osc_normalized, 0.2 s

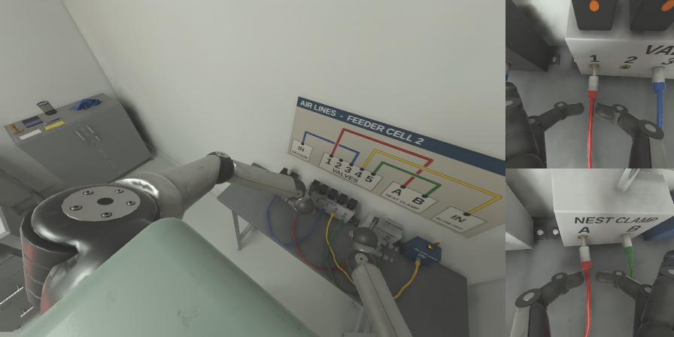R 626 -178 40, 52 -25 -82, -8 -97 24, 14, tips 0 -17 129, 23 101 130, 0 15 130, -23 101 131. L 627 112 40, 54 8 -84, -1 -99 -10, 14, tips 0 16 129, 23 -101 131, 0 -15 130, -23 -102 130. Base. Camera 117 48 807, 54 40 -74, 59 -81 0

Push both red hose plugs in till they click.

[0.000, 0.001, -0.007, 0.000, 0.000, 0.000, 0.77, 0.000, 0.000, 0.000, 0.000, 0.006, -0.007, 0.000, 0.000, 0.000, 0.000, 0.007, -0.008, 0.005, -0.002, -0.003, 0.000, 0.000, 0.000, 0.78, 0.000, 0.000, 0.000, 0.000, -0.003, -0.007, 0.000, 0.000, 0.000, 0.000, 0.000, 0.000, 0.000, 0.000, 0.000]
